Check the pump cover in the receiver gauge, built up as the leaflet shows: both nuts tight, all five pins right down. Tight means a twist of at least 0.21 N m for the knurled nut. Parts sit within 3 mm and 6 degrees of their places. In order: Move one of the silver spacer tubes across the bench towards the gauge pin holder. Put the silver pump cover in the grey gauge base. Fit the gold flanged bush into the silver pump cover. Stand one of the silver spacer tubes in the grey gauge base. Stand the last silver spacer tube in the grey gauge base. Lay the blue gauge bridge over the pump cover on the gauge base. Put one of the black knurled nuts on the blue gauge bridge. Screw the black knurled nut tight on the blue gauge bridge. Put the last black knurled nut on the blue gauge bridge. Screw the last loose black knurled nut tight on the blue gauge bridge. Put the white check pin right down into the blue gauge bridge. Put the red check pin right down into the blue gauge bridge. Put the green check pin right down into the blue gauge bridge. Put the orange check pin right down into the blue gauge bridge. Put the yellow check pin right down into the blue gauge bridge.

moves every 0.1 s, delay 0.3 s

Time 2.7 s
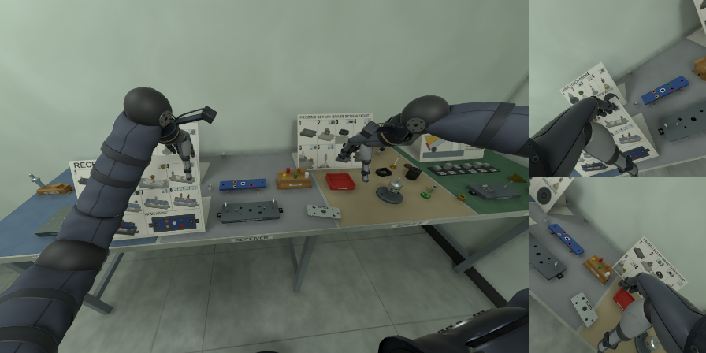C539 R567581363500600500472500596096t515488623i521606624m504606625r487607622l472604602e625528278 L443577358500600500528500404096t515512623i521394624m504394625r487393622l472396602e411583290 E484539

hold
R500497500 L500497500
R500491500e500491500 L500491500e500491500
R500483500e500483500 L500483500e500483499
R500477499e500477500 L500477499e500477500
R500473499e499476499 L499473499e500475501
R500475500e499478500 L500475499e500477501
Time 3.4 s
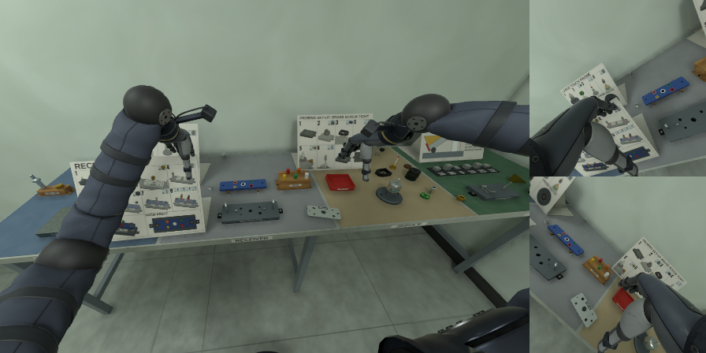C539 R567581363500600500472500596096t515488623i521606624m504606625r487607622l472604602e625529278 L444576358500600500528500404096t515512623i521394624m504394625r487393622l472396602e412583290 E484539

R499479500e500480500 L500479500e500479500
R500481500e500480500 L500481500e500480500
R500480500e500480500 L500481500e500481500
R500481499e500481500 L500481500e500481500
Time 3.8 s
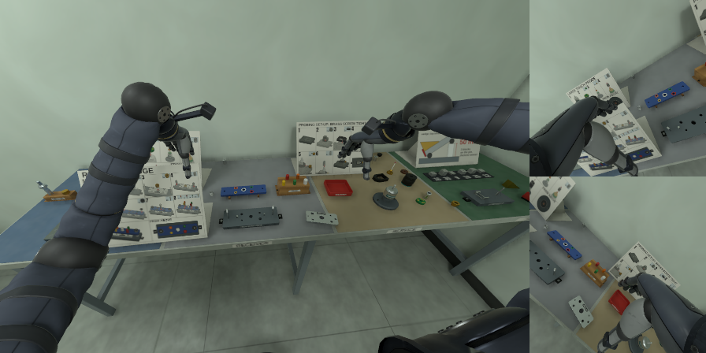C539 R567580363500600500472500596096t515488623i521606624m504606625r487607622l472604602e625529278 L444575358500600500528500404096t515512623i521394624m504394625r487393622l472396602e412582291 E484539

R500485499e501482501 L500485500e500484499
Re501489501 L500492500e499491498
hold
L499501500
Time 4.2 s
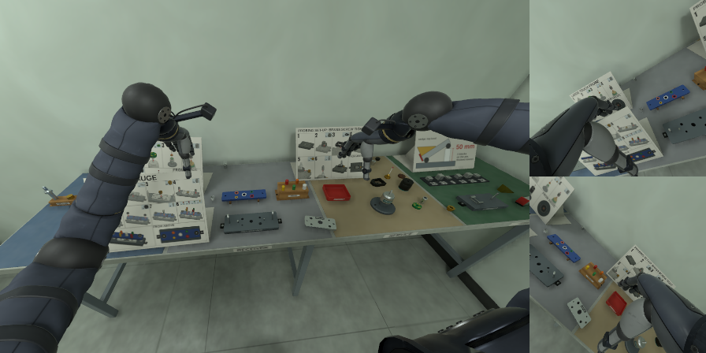C539 R567580363500600500472500596096t515488623i521606624m504606625r487607622l472604602e625528278 L444576359500600500528500404096t515512623i521394624m504394625r487393622l472396602e412582291 E484539

hold
hold
E499500
E484502
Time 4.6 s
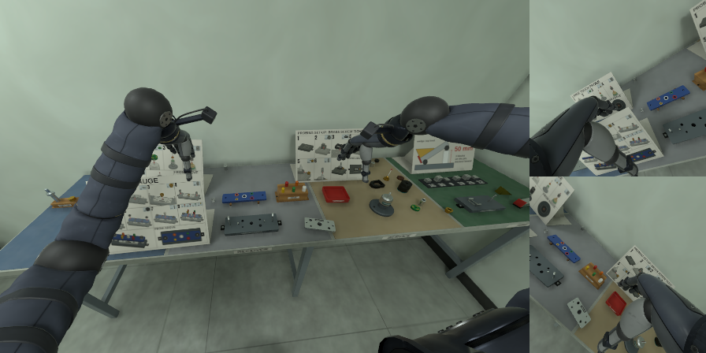C539 R567582363500600500472500596096t515488623i521606624m504606625r487607622l472604602e625528278 L443577358500600500528500404096t515512623i521394624m504394625r487393622l472396602e411583290 E484539

E455505
E421509
E393513
E380515
E385514
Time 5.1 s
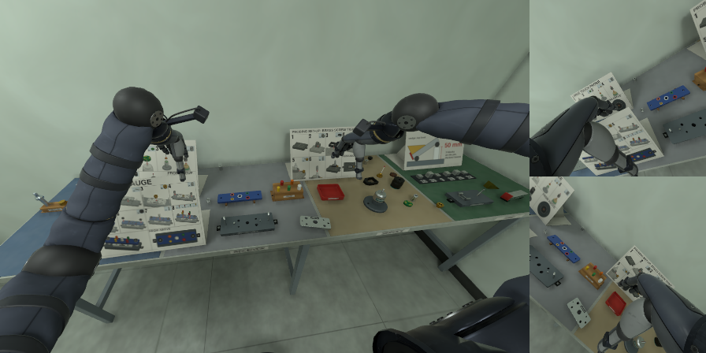C539 R559581367500600500466500594096t515488623i521606624m504606625r487607622l472604602e622528286 L436576355500600500534500406096t515512623i521394624m504394625r487393622l472396602e408582285 E481539

E409511
E445506
hold
hold
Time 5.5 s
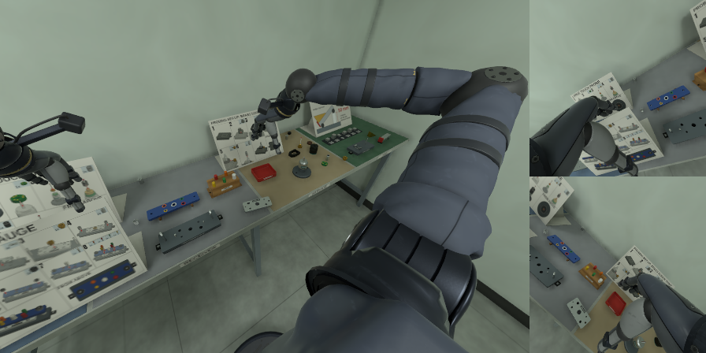C543 R491580379500600500427500569096t515488623i521606624m504606625r487607622l472604602e584527335 L386575313500600500573500431096t515512623i521394624m504394625r487393622l472396602e393581238 E454543

hold
hold
hold
hold
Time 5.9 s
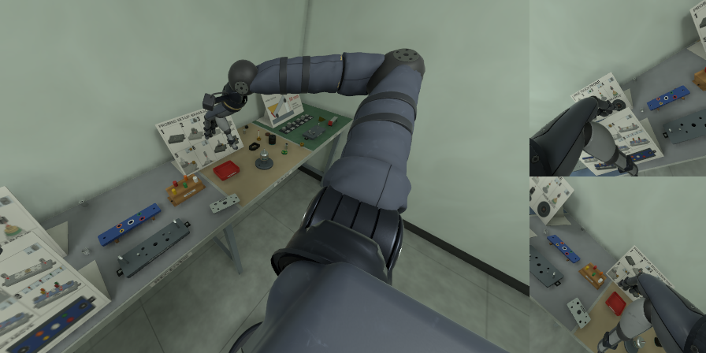C544 R463580375500600500416500554096t515488623i521606624m504606625r487607622l472604602e563527349 L373575290500600500584500446096t515512623i521394624m504394625r487393622l472396602e394581218 E443544

E502500
E515500
E538500
E568500
E598500
E624500
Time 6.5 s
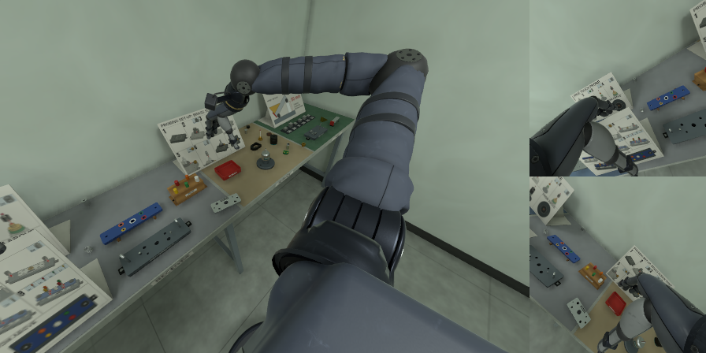C544 R467580376500600500417500556096t515488623i521606624m504606625r487607622l472604602e566527348 L375575294500600500583500444096t515512623i521394624m504394625r487393622l472396602e393581221 E445544

E645500
E659500
E665500
E663500
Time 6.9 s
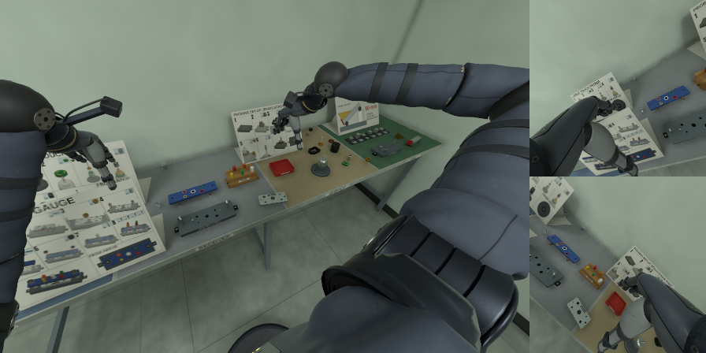C544 R541580374500600500454500589096t515488623i521606624m504606625r487607622l472604602e614527301 L420575346500600500546500411096t515512623i521394624m504394625r487393622l472396602e402581273 E473544

E653500
E636500
E612500
E582500
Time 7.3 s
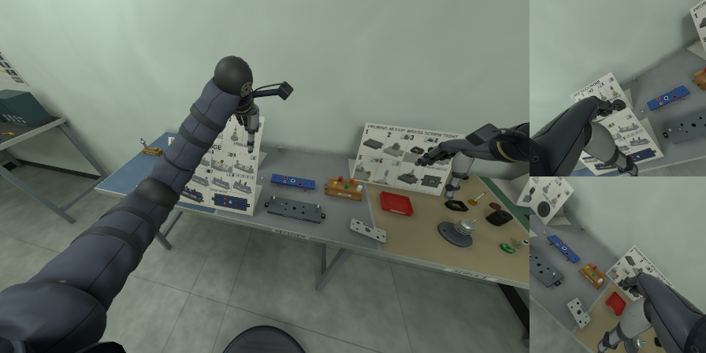C544 R616580324500600500515500599096t515488623i521606624m504606625r487607622l472604602e634527222 L502575371500600500485500401096t515512623i521394624m504394625r487393622l472396602e444581323 E509544

E549500
hold
hold
hold
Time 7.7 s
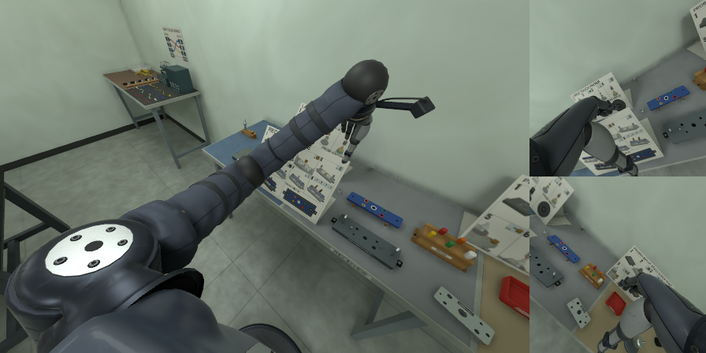C544 R646580261500600500558500582096t515488623i521606624m504606625r487607622l472604602e615527163 L565575355500600500442500418096t515512623i521394624m504394625r487393622l472396602e492581338 E536544

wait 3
E499501
E484503
E456507
E421512
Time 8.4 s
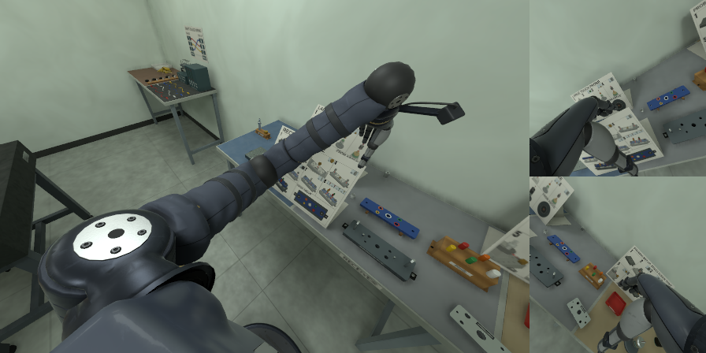C544 R647580254500600500562500579096t515488623i521606624m504606625r487607622l472604602e612527157 L571575352500600500438500421096t515512623i521394624m504394625r487393622l472396602e497581338 E539544

E394516
E384518
E393517
E420512
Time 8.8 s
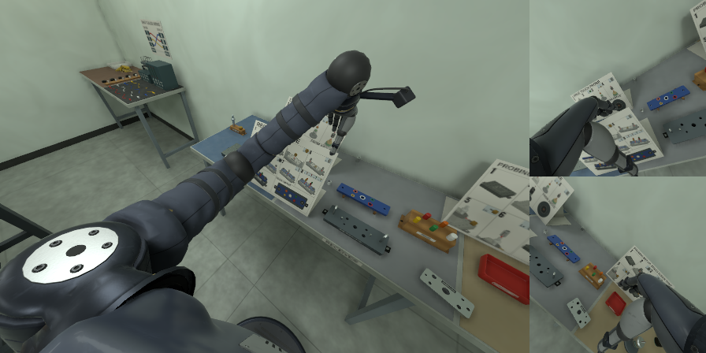C546 R640579283500600500545500589096t515488623i521606624m504606625r487607622l472604602e625526181 L546574364500600500455500411096t515512623i521394624m504394625r487393622l472396602e476580336 E527546

hold
hold
hold
hold
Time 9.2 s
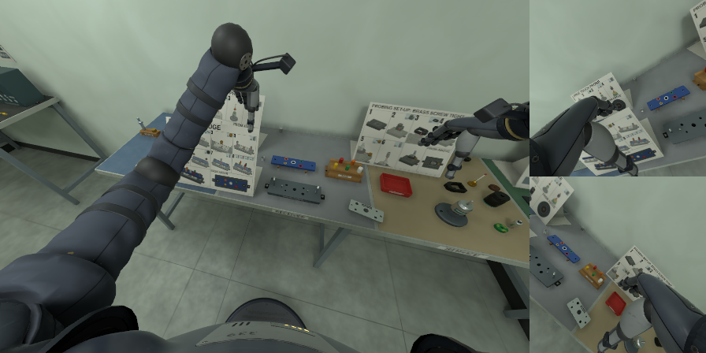C550 R605578338500600500503500600096t515488623i521606624m504606625r487607622l472604602e634525238 L486573372500600500497500400096t515512623i521394624m504394625r487393622l472396602e434579317 E502550

hold
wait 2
L485500498501493499500e484497498
L468500496502486497500e467494495
L455500494503480496500e455491491
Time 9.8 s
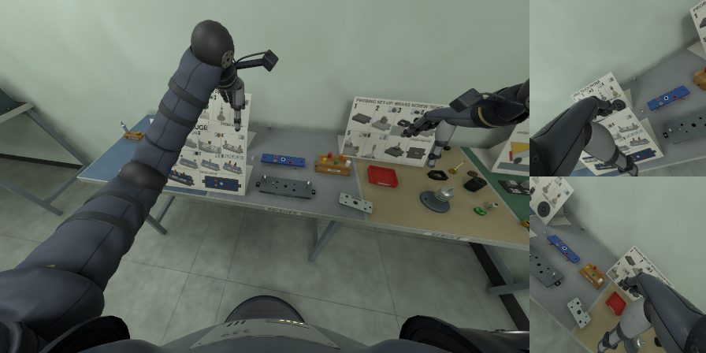C550 R601578342500600500499500600096t515488623i521606624m504606625r487607622l472604602e634525244 L480573371500600500501500400096t515512623i521394624m504394625r487393622l472396602e431579314 E500550

L450501492504477496500e451488487
L448503493504474496500e451486484
L450505494504472495500e455485482
R501500500 L454508494504471495500e461485482
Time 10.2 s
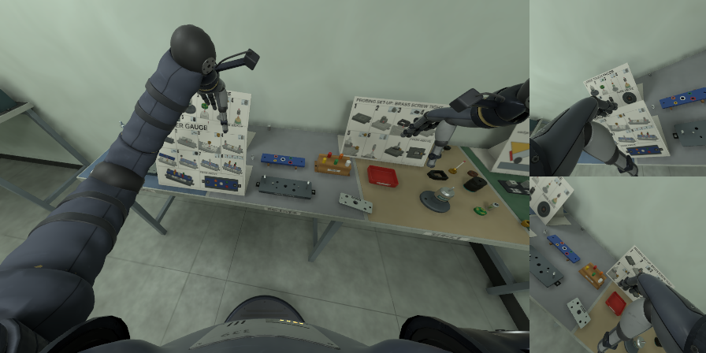C550 R601578342500600500499500600096t515488623i521606624m504606625r487607622l472604602e634525244 L464573369504600505528504404096t515512623i521394624m504394625r487393622l472396602e414575310 E500550

L457510495504470495500e467485483
L462513496504470495500e473484485
L468514496505470495500e479480488
L475515496505470495500e485476492
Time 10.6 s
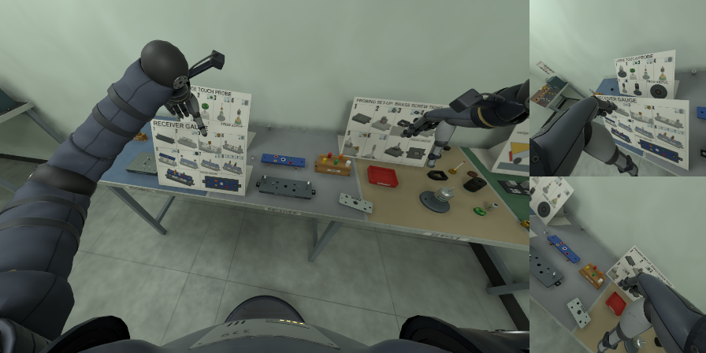C550 R601578342500600500499500600096t515488623i521606624m504606625r487607622l472604602e634525244 L446576367507599513561506421096t515512623i521394624m504394625r487393622l472396602e400571304 E500550

L480516496504470495500e491474496
L486516497504472495500e496476499
L490516498504475496500e499480501
L495515499503481497500e504488504
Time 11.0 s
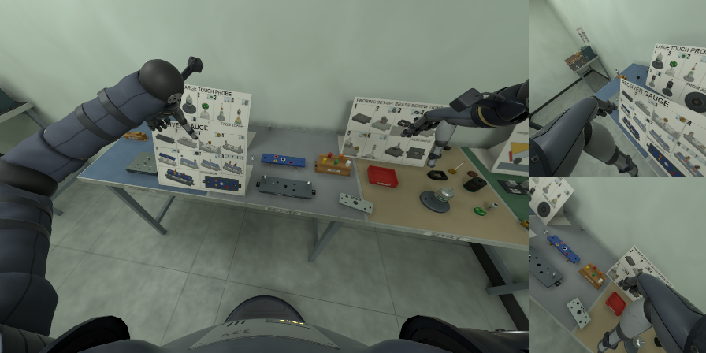C550 R601578342500600500499500600096t515488623i521606624m504606625r487607622l472604602e634525244 L433582365507597523589505456096t515512623i521394624m504394625r487393622l472396602e390563299 E500550

L498512499502486497500e504493504
L500506500
L500502500500498500500
hold
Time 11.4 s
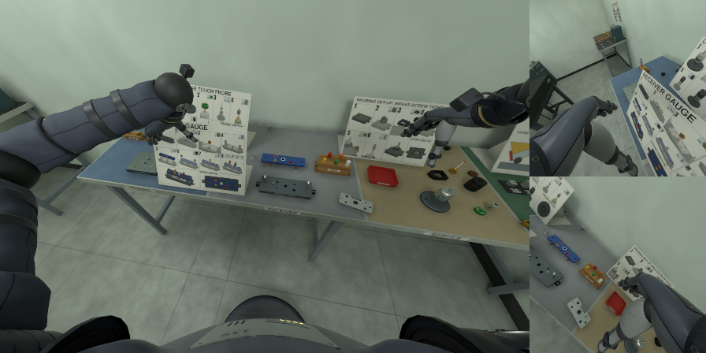C550 R601578342500600500499500600096t515488623i521606624m504606625r487607622l472604602e634525244 L429589365503595530599501487096t515512623i521394624m504394625r487393622l472396602e390555299 E500550

L500500499500500500500
B501500501
L500500500 B510500505
B524500513
